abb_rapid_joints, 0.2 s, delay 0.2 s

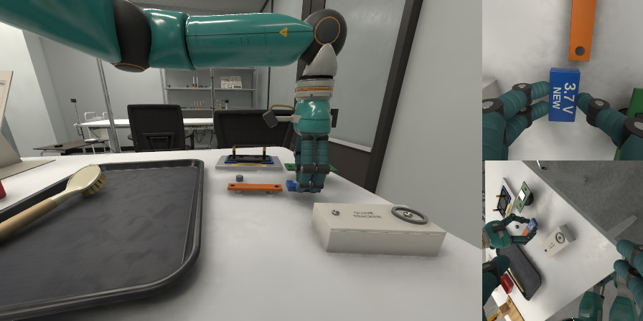R joints 155 116 -119 124 -53 58 -41, 437 -257 960, 23 60 -77, -27 -72 -64, 109, tips 0 -64 145, 12 63 146, -12 62 147. L joints 106 44 -71 95 -95 90 93, 514 43 787, 0 0 -100, 95 32 0, 26, tips 0 22 145, 12 -20 147, -12 -21 146. Torso joints 357. Base. Head 22 17. Camera 178 36 923, 88 36 -29, 38 -92 0
T_ROB_R: MoveAbsJ [155.1,116.1,-118.9,123.7,-52.9,58.5,-40.5], vmax, fine, tool0;
T_ROB_R: g_MoveTo 109.5;
T_ROB_R: Set_thumb [0.0,-64.1,145.2];
T_ROB_R: Set_index [11.5,62.7,146.4];
T_ROB_R: Set_middle [-11.5,62.3,146.9];
T_ROB_L: MoveAbsJ [106.4,43.8,-71.1,94.8,-95.2,89.6,93.1], vmax, fine, tool0;
T_ROB_L: g_MoveTo 25.6;
T_ROB_L: Set_thumb [0.0,22.3,145.4];
T_ROB_L: Set_index [11.5,-20.3,146.7];
T_ROB_L: Set_middle [-11.5,-20.7,146.4];
Set_torso [356.9];
Set_base [0.0,0.0,0.0];
Set_head [22.4,17.1];

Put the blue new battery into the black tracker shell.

T_ROB_R: g_MoveTo 109.8;
T_ROB_R: Set_thumb [0.0,-63.8,145.3];
T_ROB_R: Set_index [11.5,62.6,146.8];
T_ROB_R: Set_middle [-11.5,61.7,146.8];
T_ROB_L: MoveAbsJ [108.7,47.2,-68.9,93.2,-91.9,92.5,88.8], vmax, fine, tool0;
T_ROB_L: g_MoveTo 10.7;
T_ROB_L: Set_thumb [0.0,13.7,142.9];
T_ROB_L: Set_index [11.5,-13.3,144.4];
T_ROB_L: Set_middle [-11.5,-15.7,144.8];
Set_head [22.5,17.0];
